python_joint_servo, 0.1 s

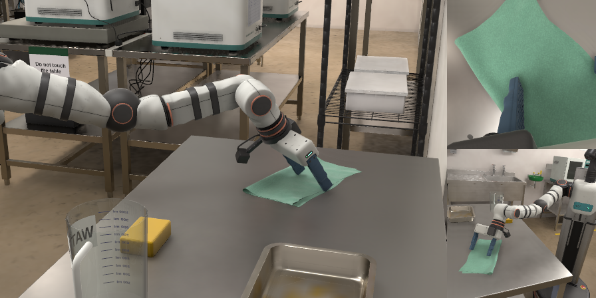R joints 65 15 36 15 -67 -12, 677 -344 20, 57 1 -82, -1 -100 -3, 87. Torso joints 701. Camera -110 -1406 523, 46 82 -33, 87 -49 0
arm.servo_j([1.127, 0.254, 0.633, 0.254, -1.177, -0.202])
arm.gripper.move(0.087)
torso.move(0.701)

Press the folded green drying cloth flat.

arm.servo_j([1.123, 0.256, 0.622, 0.266, -1.166, -0.204])
arm.gripper.move(0.091)
